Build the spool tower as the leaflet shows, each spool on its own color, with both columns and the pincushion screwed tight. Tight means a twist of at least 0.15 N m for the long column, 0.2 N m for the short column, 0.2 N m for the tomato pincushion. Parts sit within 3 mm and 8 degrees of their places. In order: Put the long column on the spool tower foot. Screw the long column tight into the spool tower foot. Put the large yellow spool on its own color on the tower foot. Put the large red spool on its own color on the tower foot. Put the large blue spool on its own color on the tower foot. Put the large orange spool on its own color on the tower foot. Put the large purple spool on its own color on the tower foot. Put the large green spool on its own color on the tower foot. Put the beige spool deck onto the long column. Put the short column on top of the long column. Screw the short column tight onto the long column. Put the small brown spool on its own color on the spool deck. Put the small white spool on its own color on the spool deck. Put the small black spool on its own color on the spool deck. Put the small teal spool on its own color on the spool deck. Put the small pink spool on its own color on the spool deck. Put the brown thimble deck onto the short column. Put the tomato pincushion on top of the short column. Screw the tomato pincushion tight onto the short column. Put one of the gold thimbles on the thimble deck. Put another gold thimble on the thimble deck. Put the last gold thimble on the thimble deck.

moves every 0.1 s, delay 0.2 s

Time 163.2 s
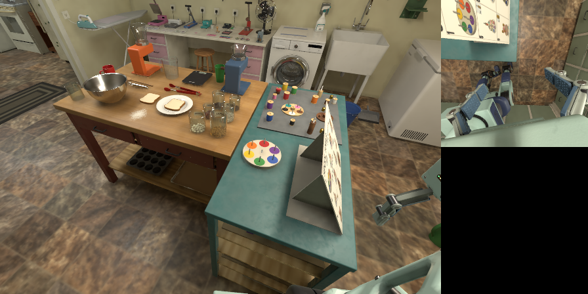C543 R605608304500600500600500494138e543503254 E505544

hold
B499499501
B498497503
B497494506
B495491509
B492488512
B490485515
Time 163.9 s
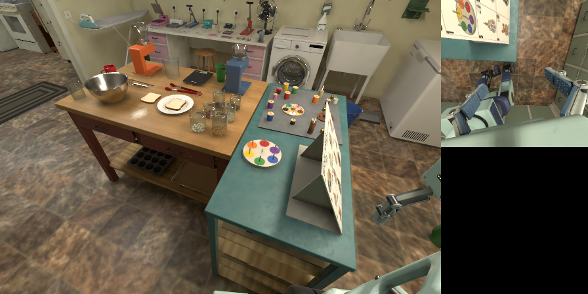C543 R606608304500600500600500494138e543503254 E505544

B489482518
B488479520
B487476523
B485474525
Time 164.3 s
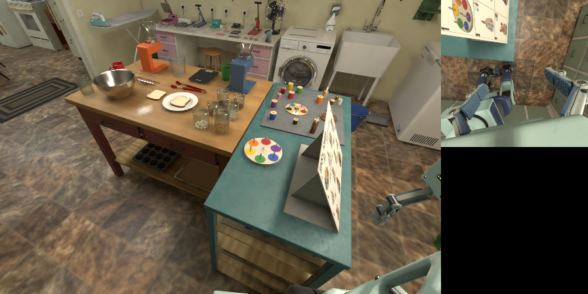C543 R606608304500600500600500494138e544503253 E505544

B484472528
B483471529
B482468531
B480466534
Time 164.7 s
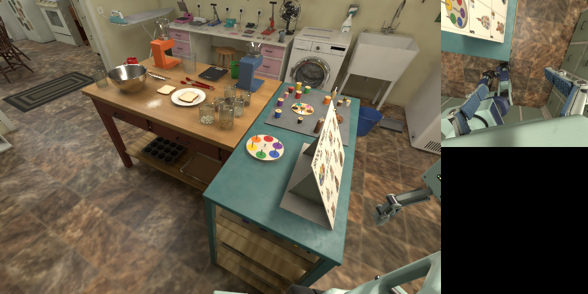C543 R605608304500600500600500494138e543503254 E505544

B479464535
B479463536
B479463536
B478461538
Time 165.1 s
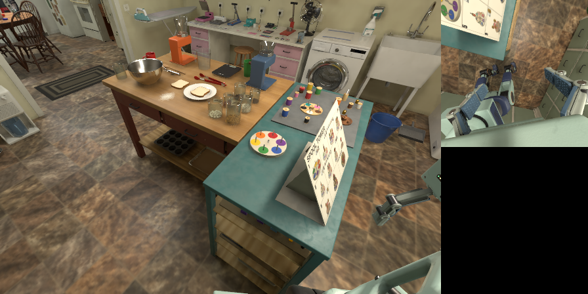C543 R605608304500600500600500494138e543503254 E505544

B478461538
B477460540
B477460539
B477460538
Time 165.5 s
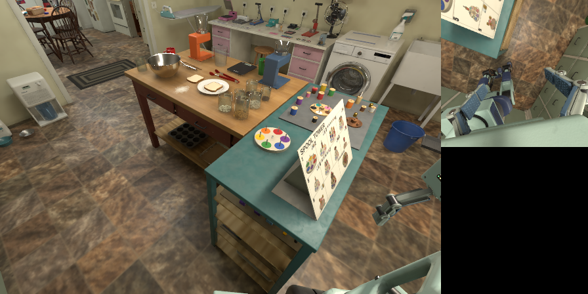C543 R605608304500600500600500494138e543503254 E505544

B478461538
B478462538
B479463537
B479463536
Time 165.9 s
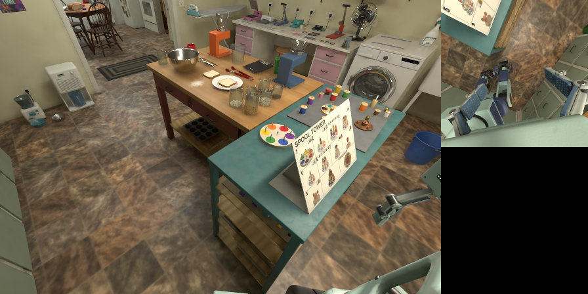C543 R605608304500600500600500494138e543503254 E505544

B480464535
B480466534
B481468532
B482469530
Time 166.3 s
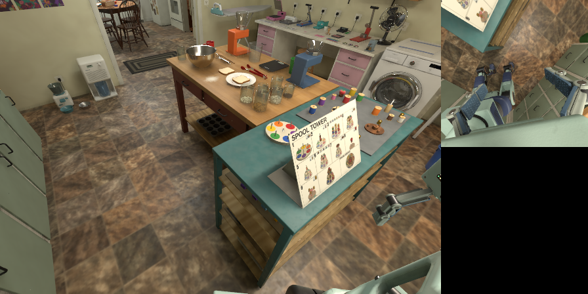C543 R605608304500600500600500494138e543503254 E505544

B484472527
B485475525
B486477523
B488479521
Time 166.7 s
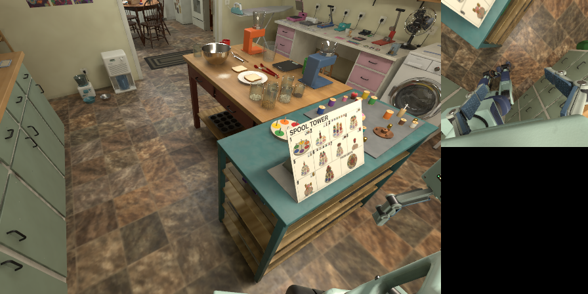C543 R605608304500600500600500494138e542503254 E505544

B490482518
B491484515
B492487512
B494491509
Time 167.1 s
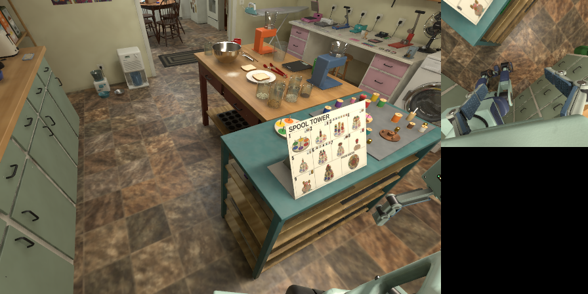C543 R605608304500600500600500494138e543503254 E505544

B496494507
hold
B500499501
B501498500
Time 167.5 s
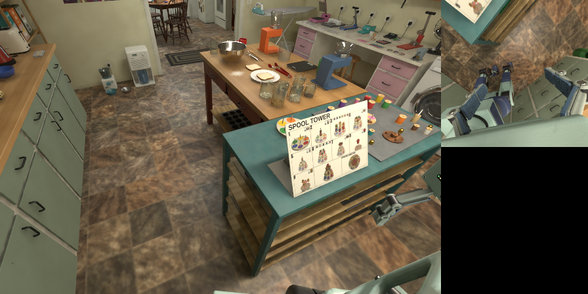C543 R605608304500600500600500494138e543503254 E505544

B501496501
B502494501
B503492502
B504490502
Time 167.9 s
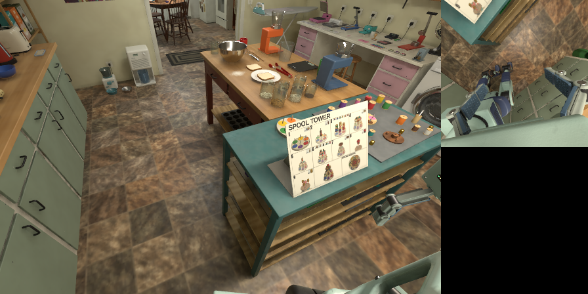C543 R605608304500600500600500494138e543503254 E505544

B504488503
B505486503
B506485503
B507483504
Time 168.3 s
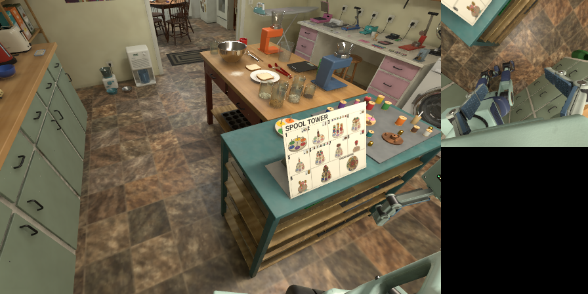C543 R605608304500600500600500494138e544503254 E505544

B508481505
B509479505
B509478505
B509477505
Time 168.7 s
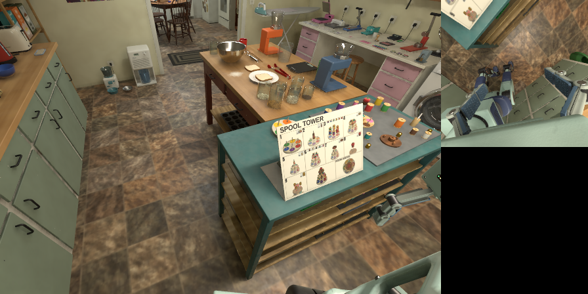C543 R606608304500600500600500494138e543503254 E505544

B510475505
B511473506
B512472506
B512470507
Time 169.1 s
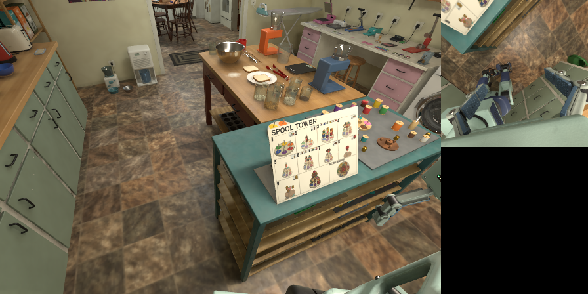C543 R606608304500600500600500494138e543503254 E505544

B512469507
B513468507
B514466507
B514466508
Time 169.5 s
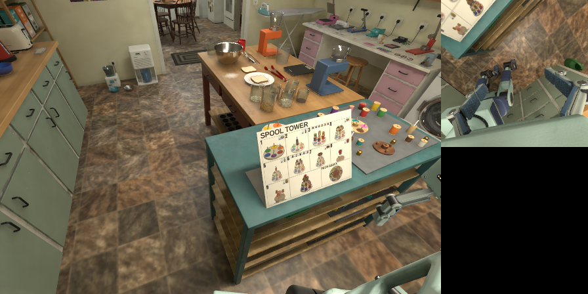C543 R605608304500600500600500494138e545503255 E505544

B514465508
B515463508
B516462508
B516462509
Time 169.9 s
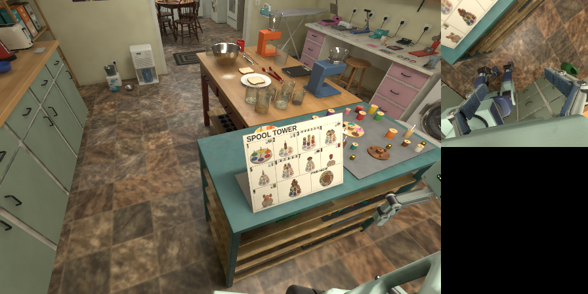C543 R606608304500600500600500494138e543503254 E505544

B515462509
B516461509
B516461508
B516460509
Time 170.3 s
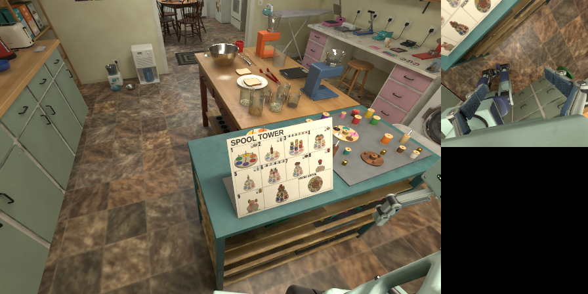C543 R606608304500600500600500494138e543503254 E505544

B516460509
B517461509
B517460509
B516460509
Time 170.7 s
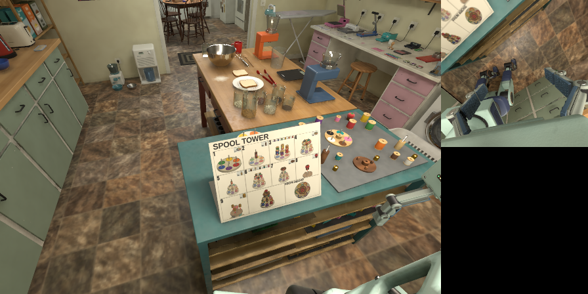C543 R605608304500600500600500494138e543503254 E505544

B516460509
B516461509
B516461508
B516461508
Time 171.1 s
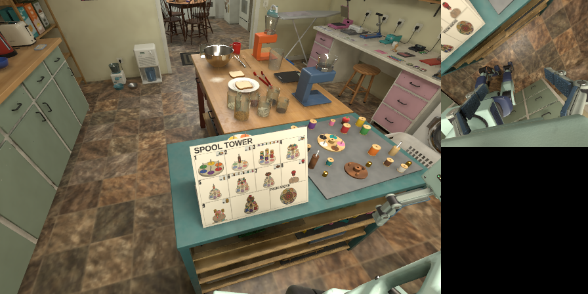C543 R605608304500600500600500494138e543503254 E505544

B516461509
B515463509
B515463508
B515464508
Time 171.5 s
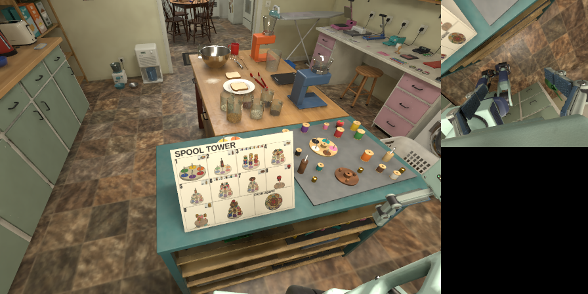C543 R605608304500600500600500494138e542503254 E505544

B515464508
B514466508
B513466507
B513468507
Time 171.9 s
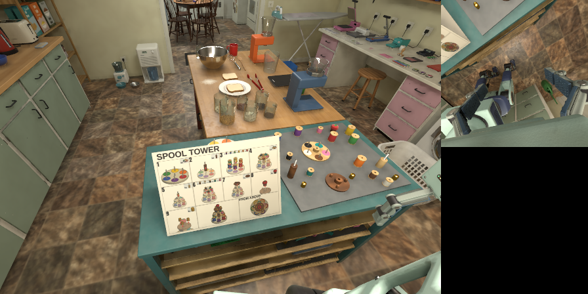C543 R605608304500600500600500494138e543503254 E505544

B513469507
B512470507
B512471506
B511473506
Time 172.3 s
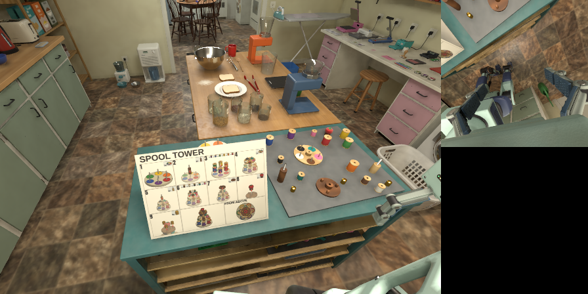C543 R605608304500600500600500494138e544503254 E505544

B510475506
B510476506
B509478505
B508480504
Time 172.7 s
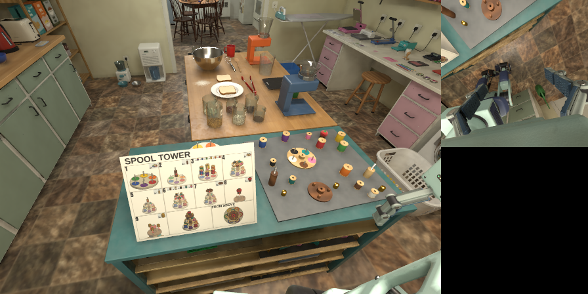C543 R605608304500600500600500494138e544503254 E505544

B507481504
B507483504
B506485503
B506487503
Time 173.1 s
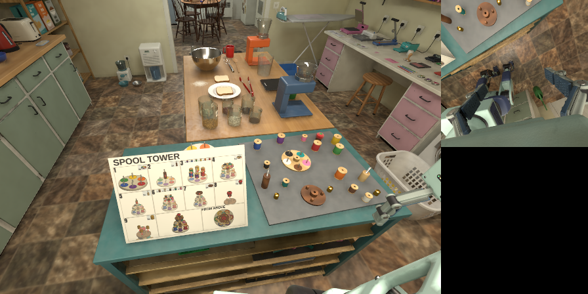C543 R605608304500600500600500494138e543503254 E505544

B505489503
B504491502
B503492501
B502494501
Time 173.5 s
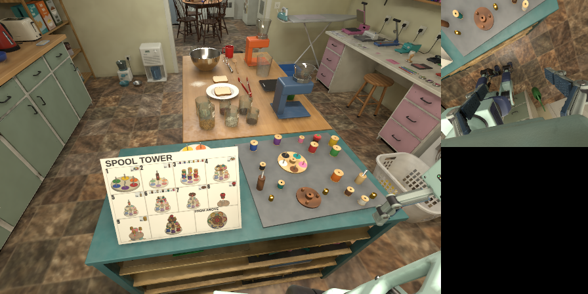C543 R605608304500600500600500494138e543503254 E505544

B501496501
hold
hold
hold
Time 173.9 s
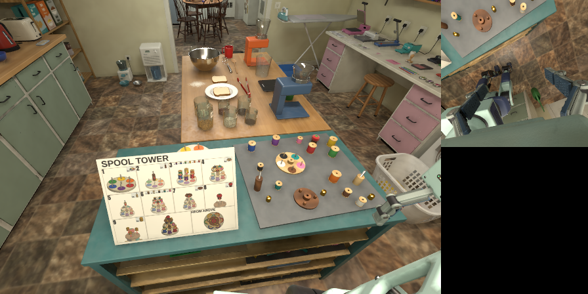C543 R605608304500600500600500494138e543503254 E505544

R500500503500499500500
R499501512499495499500
R495503528498489497500
R490506546498483495500
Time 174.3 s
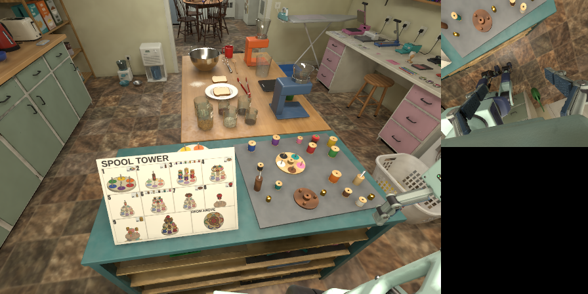C543 R605608305500600500600500495138e543503254 E505544

R482511560497478495500
R469517572497472496500
R455524579498469497500e499508546
R440531578499467499500e499511545
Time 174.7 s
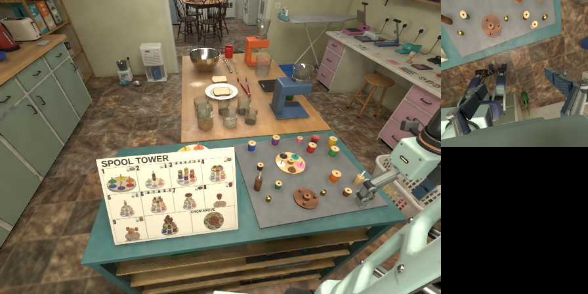C543 R600611323506600497598494519138e543504267 E505544

R428536572500467502500e496514545
R420538562501469504500e493516542
R417537549502472505500e493516536
R425531535502477506500e494514529
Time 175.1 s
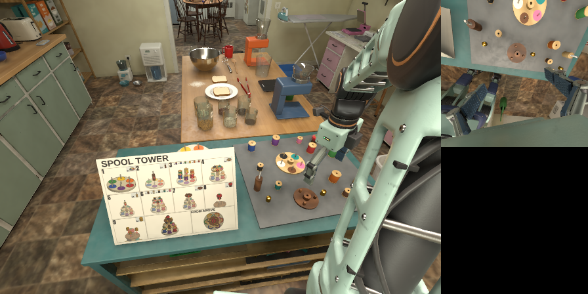C543 R575624356509600497577495564138e541509288 E505544

R439523523501483506500
R459515512501489505500
R479508505
R495502501501499502500
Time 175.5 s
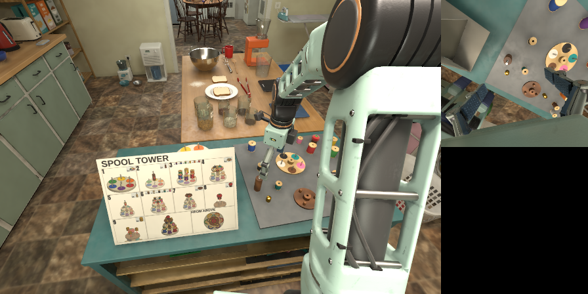C543 R543638372503600499550500586138e538516303 E505544

R501499500
hold
R500500500501500500500
E491504
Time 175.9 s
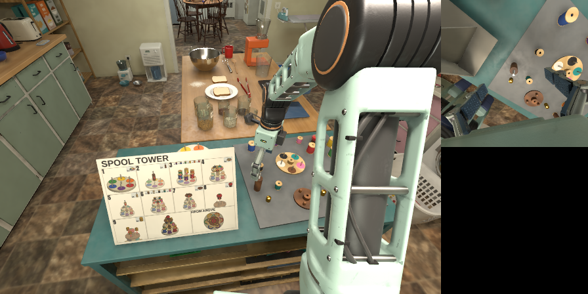C543 R537640373500600500546500589138e537517304 E505544

E468515
E440529
E421538
E423537
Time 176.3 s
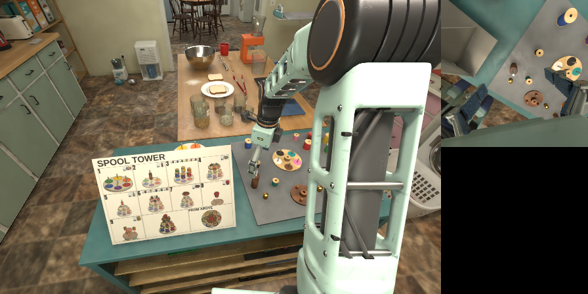C544 R531640375500600501542500591138e534516305 E502545

E447525
hold
hold
hold
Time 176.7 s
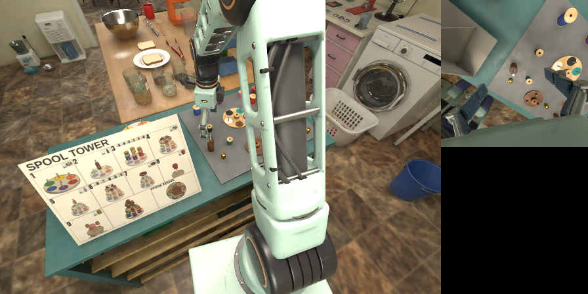C553 R485637379500600500513500599138e510513313 E485553

hold
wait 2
R500500500500500500460
R500500500500500500460
R500500500500500500460
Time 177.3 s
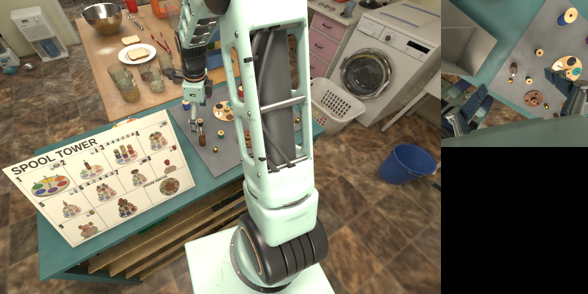C554 R480637378500600500509500600138e507513314 E482554

R500500500500500500460
R500500500500500500460
R500500500500500500460
R500500500500500500460
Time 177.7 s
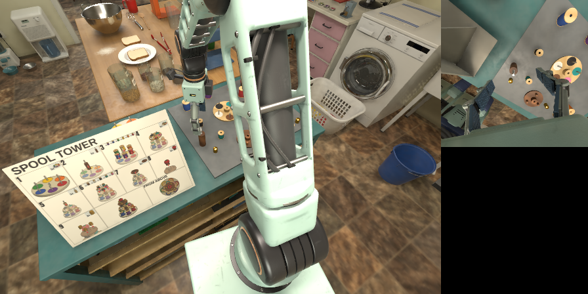C554 R480637378500600500509500600093e507513314 E482554

R500500500500500500463
hold
hold
hold
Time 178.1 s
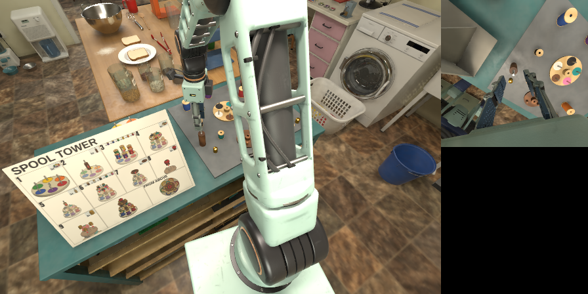C554 R480637378500600500509500600043e507513314 E482554

R500506499
R500515498
R499524498
R499531499
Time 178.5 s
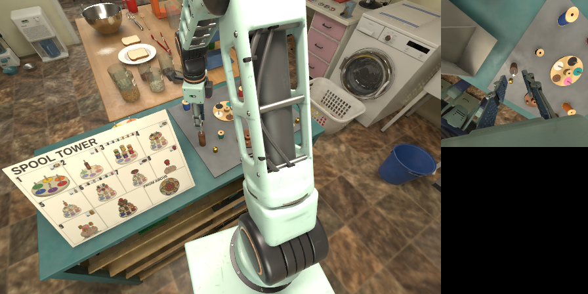C554 R480639378500600500509500600042e507513314 E482554

R500534500
R501533500
R501525499
R501518499501500500474
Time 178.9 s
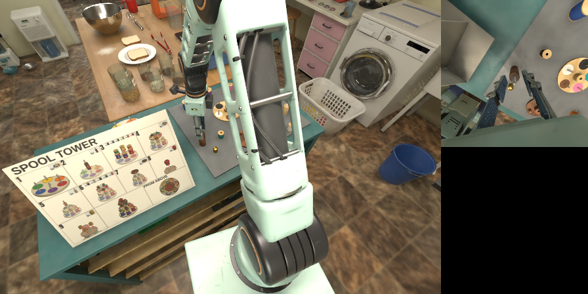C554 R480652377500600500509500600042e504518321 E482554

R500509500
R500504500
hold
R500500500
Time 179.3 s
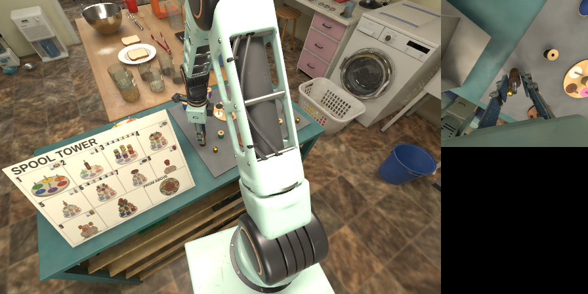C554 R480659377500600501509499600027e502522325 E482554

R500495500
R500487500
R499478500500499500500
R499473500
